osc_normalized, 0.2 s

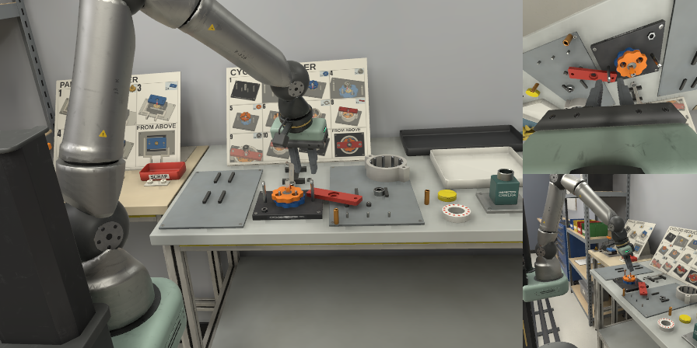R 392 -326 108, 32 -7 -95, 22 97 1, 26. Base. Camera -603 -403 518, 91 16 -39, 14 -99 -10

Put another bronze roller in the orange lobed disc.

[-0.196, -0.188, -0.015, -0.011, 0.004, -0.225, 0.52, 0.000, 0.000, 0.000]
